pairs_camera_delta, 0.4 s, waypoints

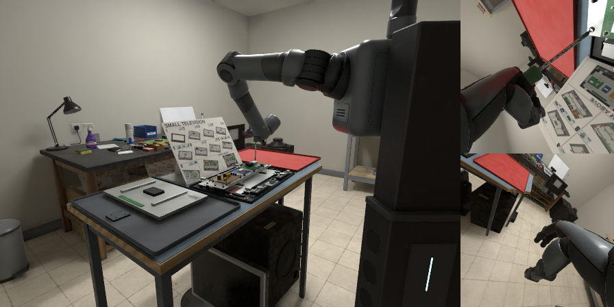R 986 -79 1151, 1 98 22, -53 -18 83, 63, tips 16 7 123, 27 86 125, 6 86 125, -16 86 121. L 76 -108 1326, -85 5 52, -52 -1 -85, 0, tips 23 -35 95, 24 -40 68, 6 -39 65, -13 -37 59. Base. Camera 370, -1 -98 -22

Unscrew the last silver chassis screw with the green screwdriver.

R: position x=+0 y=+0 z=+0 grip=-1 thumb thumb_x=+0 thumb_y=+1 thumb_z=+0 index index_x=+0 index_y=-1 index_z=+0 middle middle_x=+0 middle_y=+1 middle_z=+0 ring ring_x=+0 ring_y=+0 ring_z=+0 | L: position x=+23 y=-7 z=+21 rotation rx=+0.7 ry=+25.9 rz=+5.3 thumb thumb_x=+0 thumb_y=-1 thumb_z=-1 index index_x=+0 index_y=-1 index_z=-2 middle middle_x=+0 middle_y=-2 middle_z=-5 ring ring_x=+0 ring_y=-2 ring_z=-3 | base forward=+0 left=+0 turn_left=+0.0
